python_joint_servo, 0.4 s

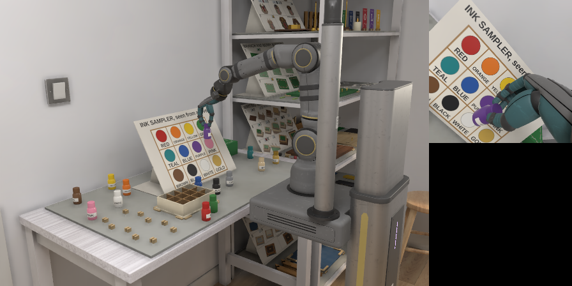R joints -5 -3 -5 112 0 35 0, 491 13 245, 0 0 -100, 100 1 0, 16, tips 13 24 104, 18 51 105, 3 53 105. Torso joints 512. Base. Camera -504 1159 559, 62 -74 -25, -77 -64 -2
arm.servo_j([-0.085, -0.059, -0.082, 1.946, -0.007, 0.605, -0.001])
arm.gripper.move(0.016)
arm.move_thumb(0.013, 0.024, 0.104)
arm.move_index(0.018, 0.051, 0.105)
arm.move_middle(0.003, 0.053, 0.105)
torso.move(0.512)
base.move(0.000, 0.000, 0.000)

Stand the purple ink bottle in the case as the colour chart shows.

arm.servo_j([-0.157, -0.108, 0.180, 2.169, -0.387, 0.492, 0.622])
arm.gripper.move(0.001)
arm.move_thumb(0.014, 0.036, 0.101)
arm.move_index(0.017, 0.044, 0.103)
arm.move_middle(0.004, 0.048, 0.103)
